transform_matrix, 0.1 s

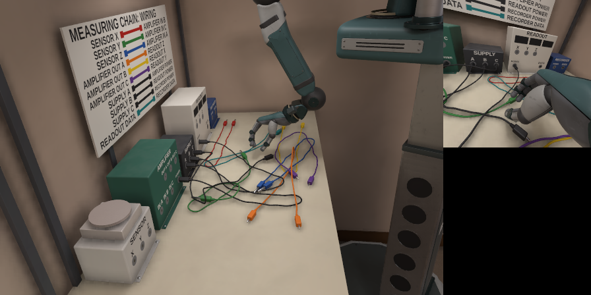R 381 210 60, 14 52 -84, 99 -6 12, 26, tips 15 26 125, 24 67 125, 7 68 126. Base. Camera -243 1036 567, 62 -65 -44, -75 -66 -9
matrix: -0.010 0.990 0.138 0.381 0.850 -0.065 0.523 0.210 0.527 0.123 -0.841 0.060; gripper: 0.026; thumb: 0.015 0.026 0.125; index: 0.024 0.067 0.125; middle: 0.007 0.068 0.126
base: 0.000 0.000 0.000

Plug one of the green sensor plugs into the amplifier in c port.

matrix: 0.003 0.989 0.145 0.372 0.850 -0.079 0.521 0.199 0.527 0.122 -0.841 0.049; thumb: 0.015 0.026 0.124
